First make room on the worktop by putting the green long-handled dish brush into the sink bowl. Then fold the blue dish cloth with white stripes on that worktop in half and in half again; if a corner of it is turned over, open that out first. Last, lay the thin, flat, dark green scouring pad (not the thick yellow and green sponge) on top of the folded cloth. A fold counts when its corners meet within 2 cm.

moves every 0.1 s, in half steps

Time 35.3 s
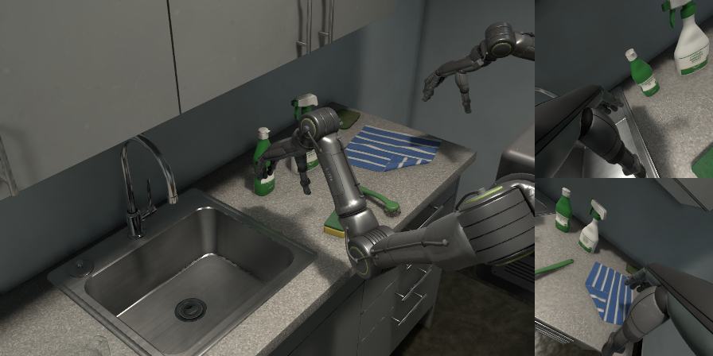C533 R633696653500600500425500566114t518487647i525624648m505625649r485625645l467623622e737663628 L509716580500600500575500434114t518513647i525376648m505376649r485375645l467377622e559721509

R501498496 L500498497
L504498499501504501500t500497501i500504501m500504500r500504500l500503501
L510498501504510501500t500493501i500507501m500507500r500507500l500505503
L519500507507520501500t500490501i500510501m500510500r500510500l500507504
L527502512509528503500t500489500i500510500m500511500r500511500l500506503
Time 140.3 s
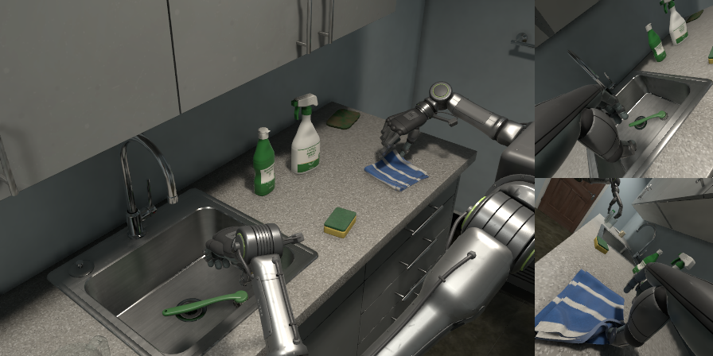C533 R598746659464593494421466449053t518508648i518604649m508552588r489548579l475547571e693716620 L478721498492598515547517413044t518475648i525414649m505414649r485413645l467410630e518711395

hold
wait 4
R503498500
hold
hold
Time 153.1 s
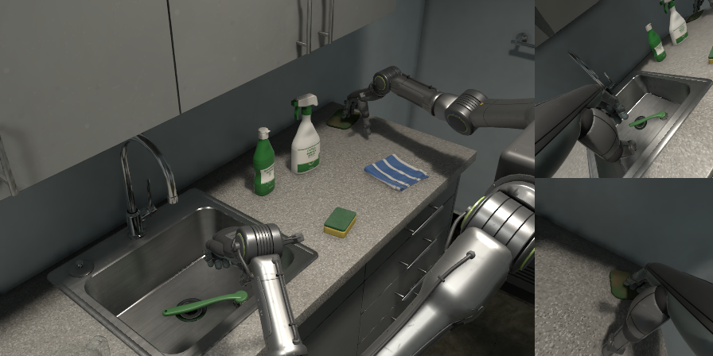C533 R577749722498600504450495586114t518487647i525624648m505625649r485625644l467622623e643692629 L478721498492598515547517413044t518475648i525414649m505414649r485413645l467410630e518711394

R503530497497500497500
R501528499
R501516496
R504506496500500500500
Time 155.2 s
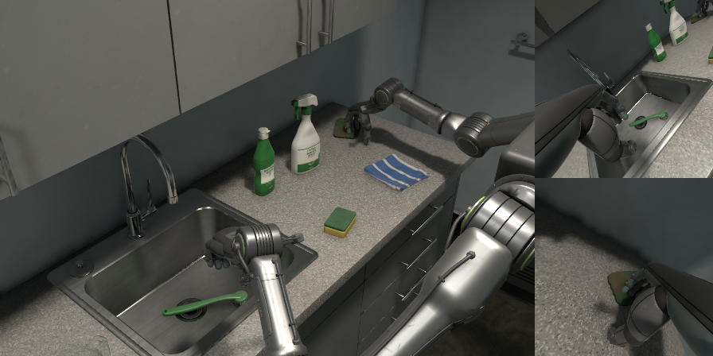C533 R577755707499600503450496586071t518510648i525598649m505601649r485600644l467602630e651708621 L478722498492598515547517413044t518475648i525414649m505414649r485413645l467410630e518711394

R502500452t500510500i500488500m500488500r500489500l500490500
R501494453t500510500i500490500m500488500r500489500l500490500
R501486459t500509500i500495500m500494500r500495500l500496500
R501472476497498500500t500503500i500497500m500496500r500496500l500496500
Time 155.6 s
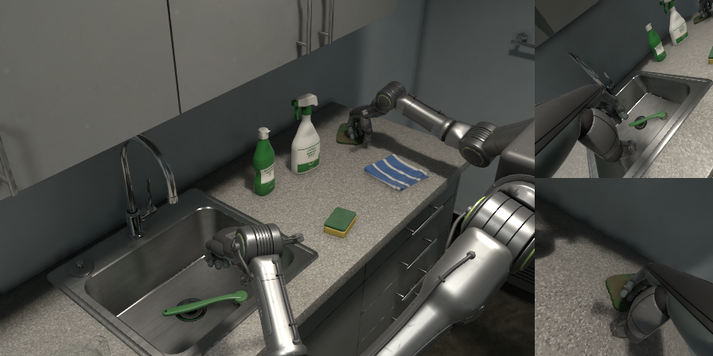C533 R577754700499600503450497586049t518521648i525586649m505589649r485588645l467591630e654714618 L478721498492598515547517413044t518475648i525414649m505414649r485413645l467410630e518711394

R501458496499496501500t500503500m500497500r500498500l500497500
R503460517501486501500t499500500m500499500r500497500l500496500
R506474531503476503500t500505499i500497500m500499500r500494500l500494500
R509488545504466504500t500502500i501500500m500499500r500500501l501500500
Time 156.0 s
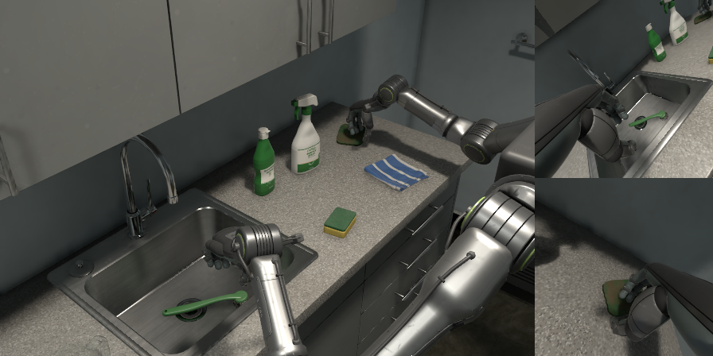C533 R577748700498600503444496582042t518525648i525584649m505586649r485584644l467586630e656711621 L478721498492598515547517413044t518475648i525414649m505414649r485413645l467410630e518711394

R511494552506462506500t500504500i500499500r500501500l500502500
R512496551507464507500t500507499i500497499m500497500l500503500
R511494544507470507500t499500500i500501500m500500501
R509496531506480506500t500498500
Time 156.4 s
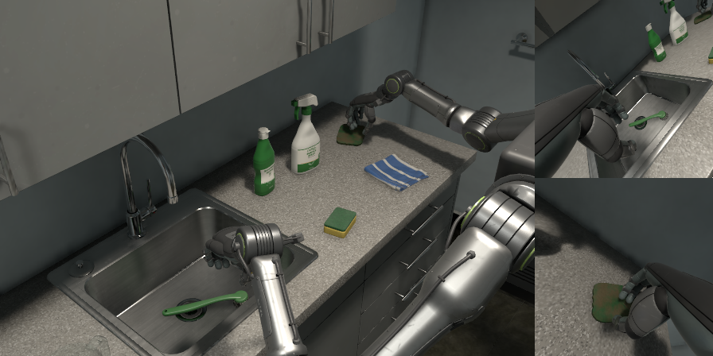C533 R579748709494600506427492568034t518531647i525582648m505584649r485585645l467588630e657704626 L478721498492598515547517413044t518475648i525414649m505414649r485413645l467410630e518711394

R505496518504486504500m500501500
hold
hold
hold
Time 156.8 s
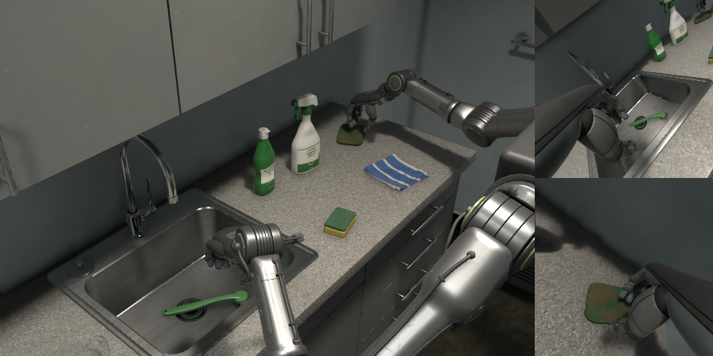C533 R579748712492599507423489563040t518527648i525585649m505585649r485585645l467588630e657702627 L478721498492598515547517413044t518475648i525414649m505414649r485413645l467410630e518711394

hold
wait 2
R500498500
hold
R500498500
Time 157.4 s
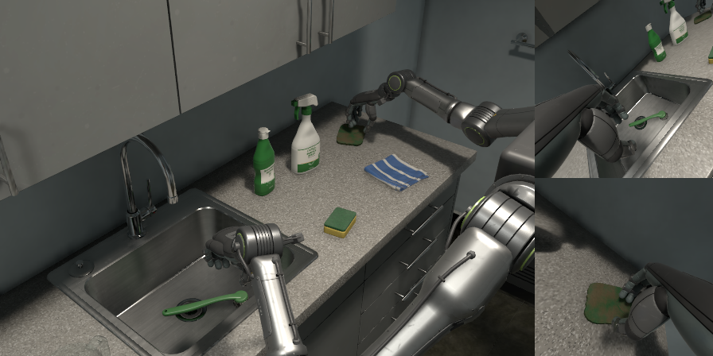C533 R579748712492599507423489563040t518527648i525585649m505585649r485585645l467588630e657702627 L478721498492598515547517413044t518475648i525414649m505414649r485413645l467410630e518711394

hold
hold
R503498500500494500500
R504500501500488500500
R506502503500480500500
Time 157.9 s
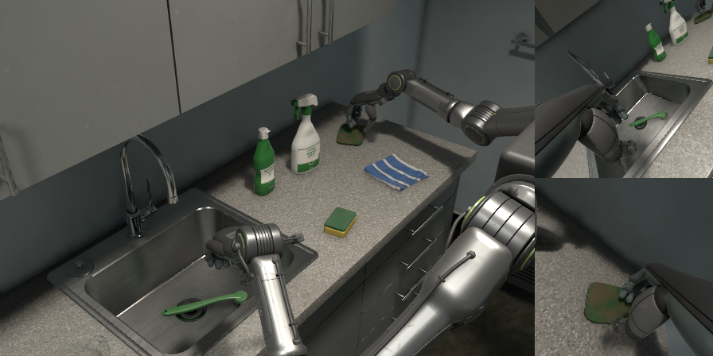C533 R579748713492599507421489561040t518527648i525585649m505585649r485585645l467588630e657701628 L478721498492598515547517413044t518475648i525414649m505414649r485413645l467410630e518711394

R507506501500476500500
R507506501500472500500
R507510501499472501500
R506516503499480501500
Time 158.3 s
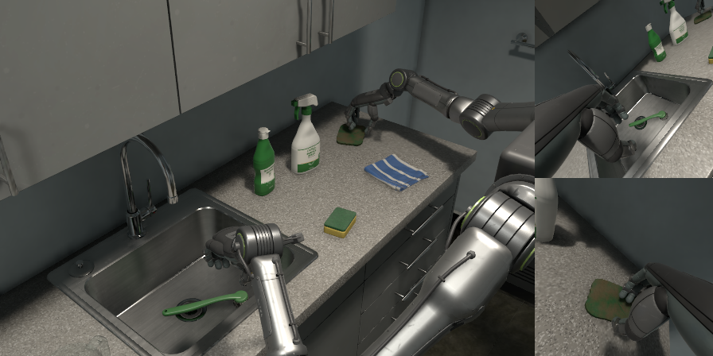C533 R579750713491599505413490548040t518527648i525585649m505585649r485585645l467588630e655696630 L478721498492598515547517413044t518475648i525414649m505414649r485413645l467410630e518711394

R504524501500488500500
R504528499
R503526497
hold
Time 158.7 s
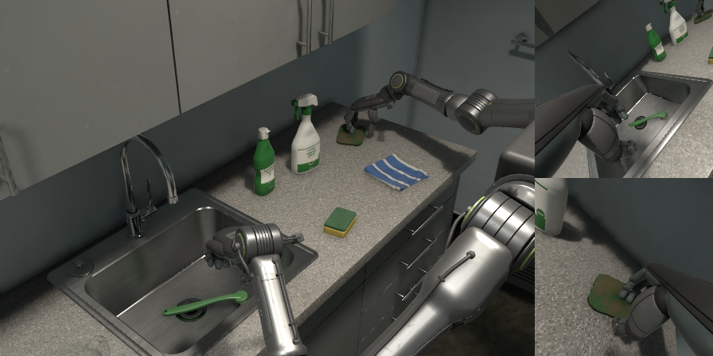C533 R580755714491599505410490543040t518527648i525585649m505585649r485585645l467588630e652693631 L478721498492598515547517413044t518475648i525414649m505414649r485413645l467410630e518711394

hold
R504506496
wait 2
Rt500501500i500499500m500499500r500499500l500499500
Rt500504500i500496500m500495500r500495500l500496500
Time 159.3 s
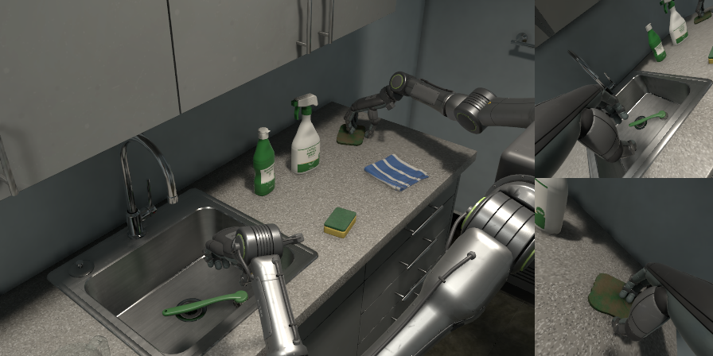C533 R580755714491599505410490543040t518527648i525585649m505585649r485585645l467588630e651693631 L478721498492598515547517413044t518475648i525414649m505414649r485413645l467410630e518711394

hold
Ri500495500m500495500r500495500l500495500
Rt500504500i500495500m500495500r500495500l500495500
Ri500495500m500495500r500495500l500495500
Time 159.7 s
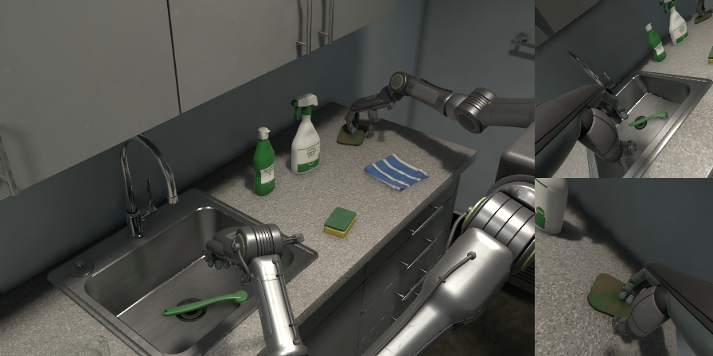C533 R580755714491599505410490543033t518529648i525580649m505579649r485579645l467582630e651693631 L478721498492598515547517413044t518475648i525414649m505414649r485413645l467410630e518711394

Rt500504500i500495500m500495500r500495500l500494500
Rt500505500i500495500m500495500r500495500l500494500
Ri500495500m500494500r500495500l500494500
Rt500506500i500495500m500494500r500495500l501494500
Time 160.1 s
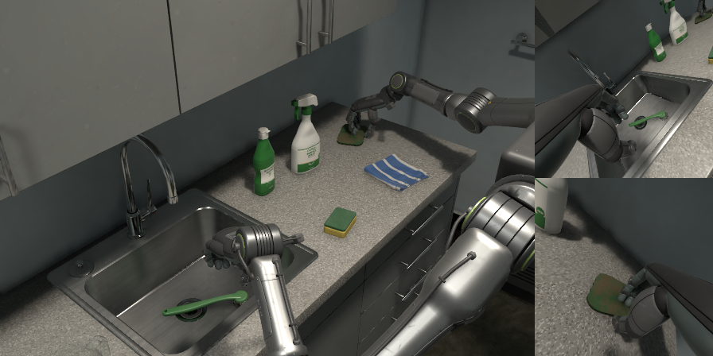C533 R580755714491600505410490543026t518530648i525574649m505574650r485572645l467574630e651693631 L478721498492598515547517413044t518475648i525414649m505414649r485413645l467410630e518711394

Rt500507500i500494500m500494500r500495500l501494500
Rt500507500i500494500m500493499r500495500l500494500
Rt499508500i500494500m500492499r500495500l500494500
Rt500509499i500493499m500492498r500495500l500494500
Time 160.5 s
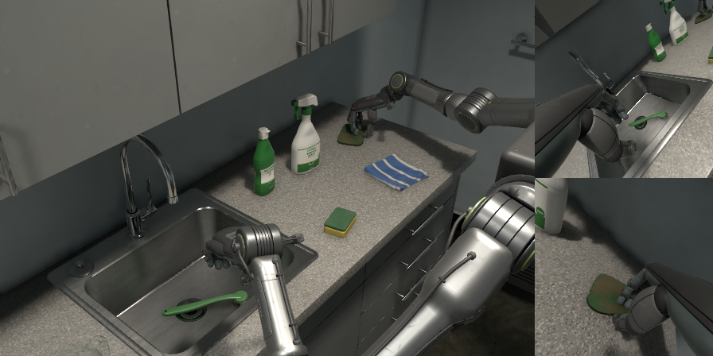C533 R580755714491599505410490543018t518533649i525568650m505569650r485566645l467567630e651693631 L478721498492598515547517413044t518475648i525414649m505414649r485413645l467410630e518711394

Rt500510499i500493500m500497499r500495500l500494500
Rt500511499i500493500r500495500l500495500
Rt500505499i500492499r500495500
Rt500510497m500495498r500496500
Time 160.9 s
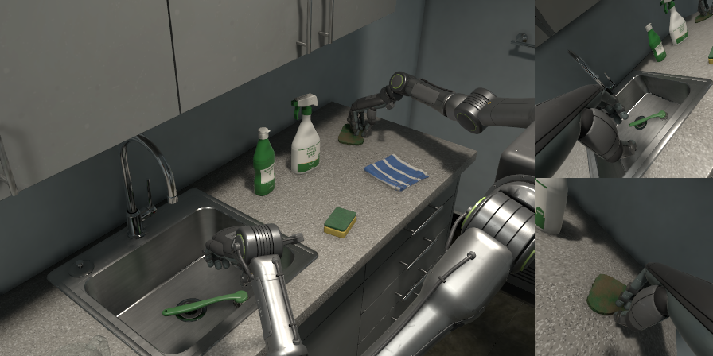C533 R580755714491599505410490543009t518538649i525563650m505568650r485560645l467561630e651693631 L478721498492598515547517413044t518475648i525414649m505414649r485413645l467410630e518711394

Rt501520494i499488496m500492497
Rt503530489i498484493m501490496
Rt503529489i498483493m501490496
hold
